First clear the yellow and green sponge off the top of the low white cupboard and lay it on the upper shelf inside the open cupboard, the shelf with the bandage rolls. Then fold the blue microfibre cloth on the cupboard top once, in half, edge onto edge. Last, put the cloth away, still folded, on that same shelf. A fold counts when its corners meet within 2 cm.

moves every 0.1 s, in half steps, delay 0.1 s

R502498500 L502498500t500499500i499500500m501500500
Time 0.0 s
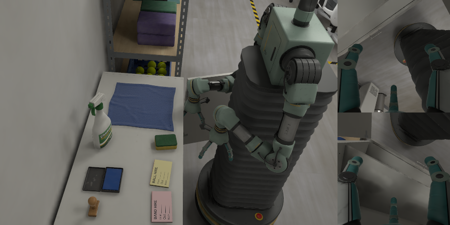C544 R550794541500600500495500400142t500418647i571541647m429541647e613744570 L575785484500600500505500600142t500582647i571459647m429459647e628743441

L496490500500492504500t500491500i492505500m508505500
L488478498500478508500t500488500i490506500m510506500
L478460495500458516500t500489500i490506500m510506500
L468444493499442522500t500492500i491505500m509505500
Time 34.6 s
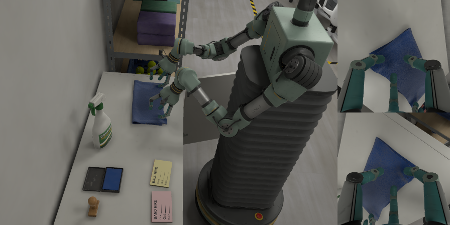C544 R503753574454589499589546503055t500465646i531518647m469518646e587725609 L504753516451587500413451499054t500535646i529483647m469482646e584733478

R504496510 L502496486
R500496510 L498496488
R488492506 L486492492
R470488501 L470488495500500502500
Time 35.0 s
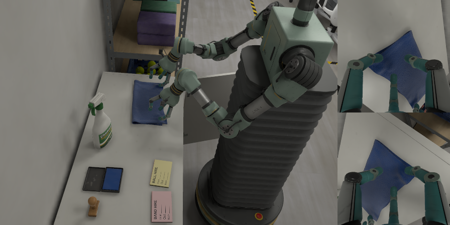C544 R503753576454589499589546503057t500464646i532518647m468518646e588726609 L504753514451587500413451499056t500536646i531482646m469482646e584734477

R448484498 L448484498
R432484496500502502500 L432484498500500504500
R420488496 L422486498
R418494495 L420492498500500504500
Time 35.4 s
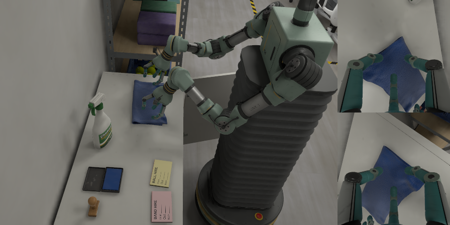C544 R494751576454589499589546502057t500464646i531518647m468518646e582722607 L494751513450586500414450499056t500536646i531482646m469482646e579730479

R418498497 L420496500500500504500
R422500498 L422500500e453456525
R432500498 L432500500500498504500e457458521
R448498496502502502500 L448498498
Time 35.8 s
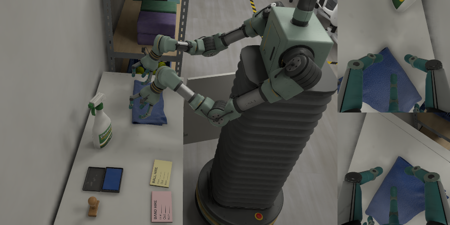C544 R479751576454589499589546502057t500464646i531518647m468518646e572715602 L480751513448586499414448499056t500536646i531482646m469482646e572724484

R470496497 L470498497
hold
R500496500500500502500 L500496498
hold
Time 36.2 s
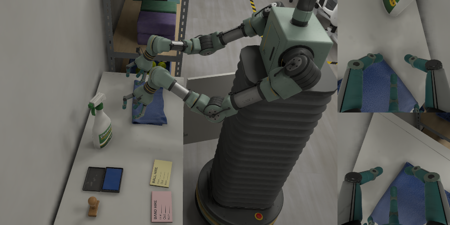C544 R473752576453588500588547501057t500464646i531518647m468518646e567711599 L474751513448585499415448498056t500536646i531482646m469482646e567719486

hold
R502498490496500498500 L520498507504500498500
R503498480492500496500 L540498515510500496500
R501496468488500494500 L565498526516500494500
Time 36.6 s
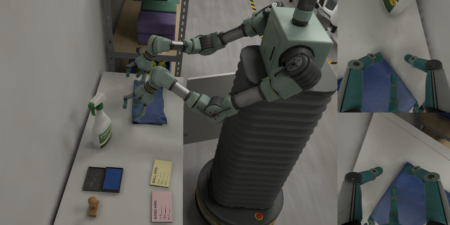C544 R473752575453589499589547501057t500464646i531518647m468518646e567711599 L475751514448585500415448498056t500536646i531482646m469482646e568719486

R503494460486500494500 L583498533522500493500
R503494454482502491500 L593500537524500491500
R503496452482502489500 L595500541526498489500e546536499
R504498442480502489500 L589502547528498487500
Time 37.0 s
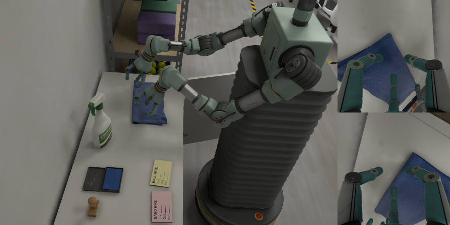C544 R473752568458590491591542496057t500464646i531518647m468518646e565710596 L489752520452587511413452491056t500536646i531482646m469482646e575726486

R504498432478502489500 L580502554528498487500
R507498416474502487500 L568506564528498487500
R511498408474504487500e484488441 L554506572528496487500e527508531
R513500400474504485500 L542506575526496487500e511502520
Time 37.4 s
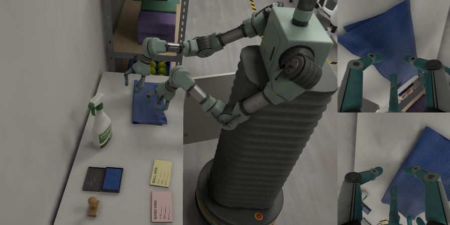C544 R474752556464591479593534490057t500464646i531518647m468518646e562708590 L503753531458587525409461482056t500536646i531482646m469482646e584732488

R515500402476504487500 L532506573524496489500e500498508
R513500414478504487500 L524504563520498491500e496498504
R510498432482502491500 L519502549518498493500e494496500
R507498460490502494500 L513500528e494496500
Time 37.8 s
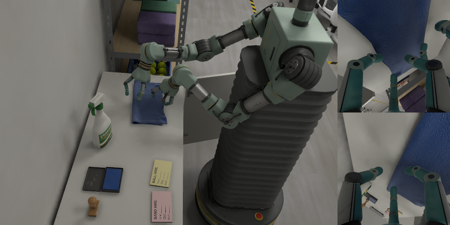C544 R476752539471590467595525483057t500464646i531518647m468518646e561707580 L508754544463585536408471475056t500536646i531482646m469482646e586732490

L508498512
hold
R504496498
hold
R504498498 L502498500
R504508498 L502506500e496498498
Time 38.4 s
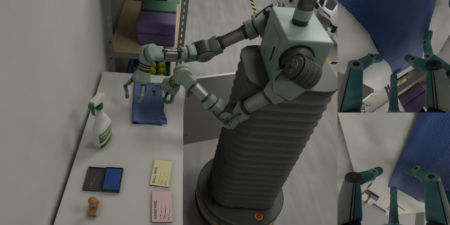C544 R476753535472589464596522482057t500464646i531518647m468518646e560706577 L509754547464585539407473474056t500536646i531482646m469482646e586732490

R504518498 L502516502e498500496
R504522498 L502520502e500500496
R504522500 L502520500
R502516500 L502516498
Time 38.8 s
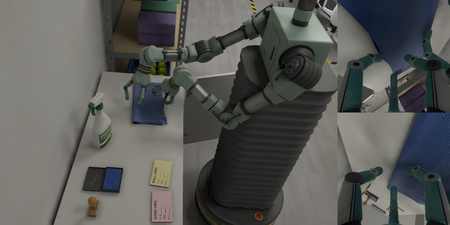C544 R476755535473589464596522482057t500464646i531518647m468518646e560706576 L509757547464585539407473474056t500536646i531482646m469482646e586733489

R504514500 L502512498
hold
hold
hold
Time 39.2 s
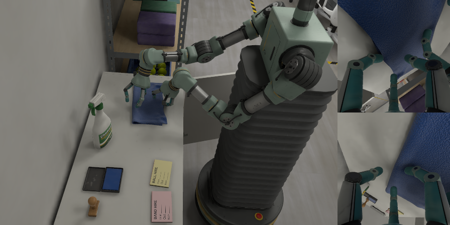C544 R476758535472589464596522482057t500464646i531518647m468518646e560707576 L509759547464585539407473474056t500536646i531483646m469482646e587733490

Li501499501
hold
R502498500
Li502498501
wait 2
L502502500
R500498498
R496498500 L502502500i503497501
R492498500
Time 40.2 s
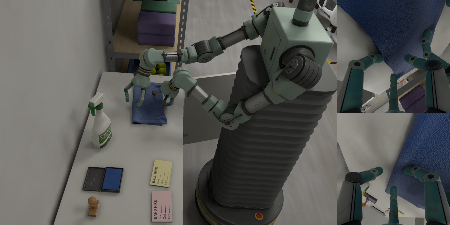C544 R476759535473589465596522482056t500464646i531518646m468518646e560706576 L509759547464585539407473474055t500536646i530483646m469482646e587733490

R490498500
R488498500 L502502500i504497501
R486496500
R488496500 Li505496501
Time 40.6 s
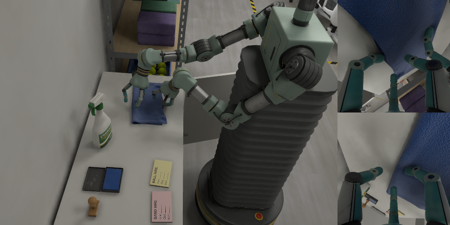C544 R474759535473589464596522482057t500464646i530519646m468518646e558703574 L509759547464585539407473474055t500536646i530483646m469482646e587733490

R490496500i502498500 Li505496502
R492498500i502498500
R496498500i502498501 Li506495502
Ri502497501
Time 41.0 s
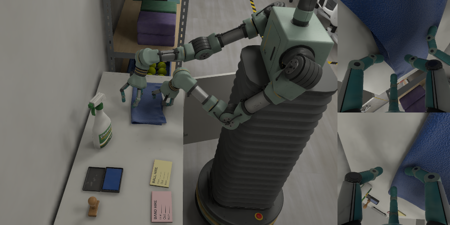C544 R471759535473589464596522482057t500464646i531519646m468518646e556699573 L509760547464585539407473474055t500536646i529483646m469482646e587733490

hold
Li507495502
hold
R504494500 L502498498
R504480498 L502484496i508494502
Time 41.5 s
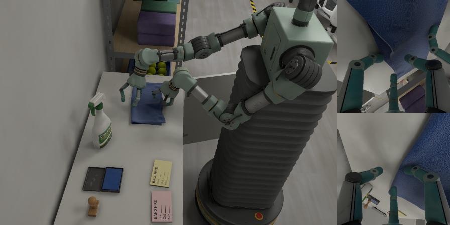C544 R471759535473589465596522482057t500464646i531518647m468518646e556698572 L509759547464585539407473474055t500536646i530483646m469482646e587733490

R504464492498500502500i501499500 L500468488500496500500
R509458470496502504500 L497462462500490500500
R514462448494504506500i499501499 L494464434502484500500i502498500e501506482
R516474430492506508500 L493476412502480500500i496503499e509512474
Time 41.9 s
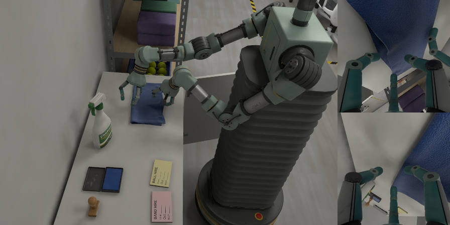C544 R471754533471589463595523481057t500464646i532516647m468518646e556700573 L508755544463585538408473471061t500536646i537478648m469482646e586733488

R516484424492506508500 L491486406502480500500i495504498e517514480
R516492422492506508500i500501500 L489494402502478502500i495504499e517514480
R514494422492506508500 L489496404502478502500e517512479
R514498424490506508500 L491502404502478502500
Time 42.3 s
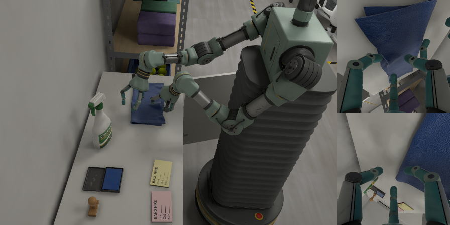C544 R473751519466585461593526476056t500464646i531518646m468518646e559704569 L506753527458584534413473459057t500536646i532481647m469482646e589735484

R514498428490506508500 L491502408502480502500e513510476
R514502438492506508500 L492504420502482502500e514508492
R512502450494504506500 L494502438500486502500e510506500
R507500472 L497502464e504502502
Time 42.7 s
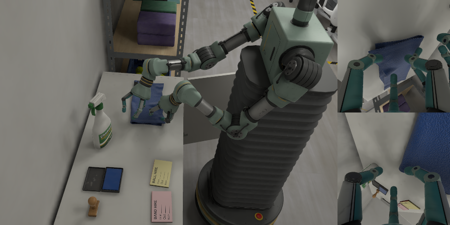C544 R475752507461582457591529471057t500464646i531518646m468518646e562707563 L504754511453583530418473449056t500536646i531482647m469482646e592738480

R506498488 L500500484500496500500
hold
hold
hold
hold
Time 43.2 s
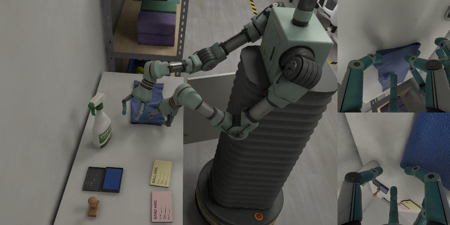C544 R475752504460581457591530471057t500464646i531518646m468518646e562707561 L504754508452583529420473447056t500536646i531482647m469482646e593738480

hold
R504496504 L502496502
L502498504
hold
L502498502
hold
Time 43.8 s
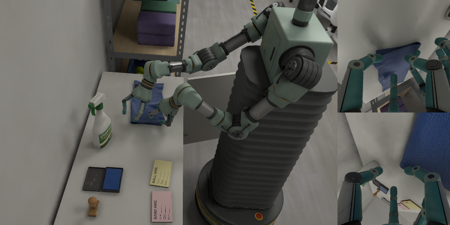C544 R475752505460581457591530471057t500464646i531518646m468518646e562708561 L504754508452583529420473447056t500536646i531482647m469482646e593738480

hold
R504506500 L498506498
R504516500 L494514498
R506522500 L494520500
R504520502 L498520500
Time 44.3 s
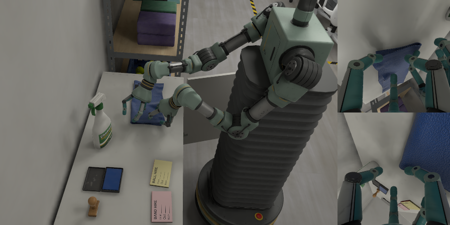C544 R475753505460581457591529471057t500464646i531518646m468518646e563708561 L503755508452583529420473447056t500536646i531482647m469482646e594738480

R504514502 L500516500
R504510502 L502512500
R504504500
hold
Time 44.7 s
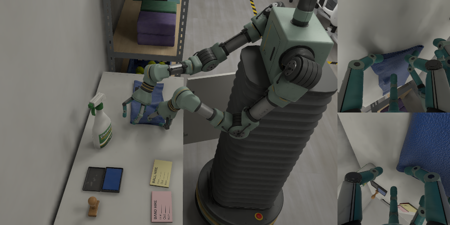C544 R475757505460581457591529471057t500464646i531518646m468518646e563708561 L503759508452583529420473447055t500536646i530483647m469482646e595739482

Li502499500
Li503499500
hold
L502500502i504498501
Ri501501501 L502502502i504498501
R502498502 L502504500i504498501
R498498502 L502504500i505497501
